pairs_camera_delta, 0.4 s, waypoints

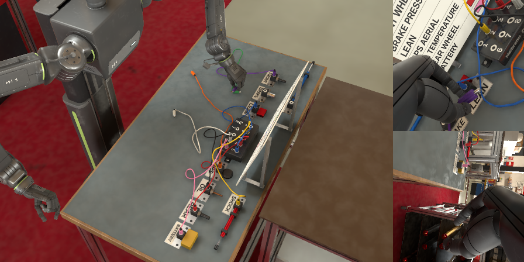R -468 275 1375, 16 98 12, 98 -17 10, 12, tips 13 22 105, 13 57 105, 6 36 62, -8 34 56, -18 33 50. L 163 -177 1760, 13 54 83, -71 -53 45, 2, tips 12 -28 104, 13 -49 106, 5 -37 56, -9 -35 50, -18 -34 45. Base. Camera 1381, -3 -63 -78

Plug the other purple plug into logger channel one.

R: position x=+0 y=+0 z=+0 grip=+1 index index_x=+0 index_y=+0 index_z=+0 middle middle_x=+0 middle_y=+0 middle_z=+0 ring ring_x=+0 ring_y=+0 ring_z=-1 little little_x=+0 little_y=+0 little_z=+0 | L: position x=-3 y=+17 z=-23 rotation rx=+11.4 ry=+24.6 rz=+6.6 grip=-2 thumb thumb_x=+0 thumb_y=-7 thumb_z=-2 index index_x=+1 index_y=+8 index_z=-2 middle middle_x=+0 middle_y=+0 middle_z=+0 ring ring_x=+0 ring_y=+0 ring_z=+0 little little_x=+0 little_y=+0 little_z=+0 | base forward=+0 left=+0 turn_left=+0.0
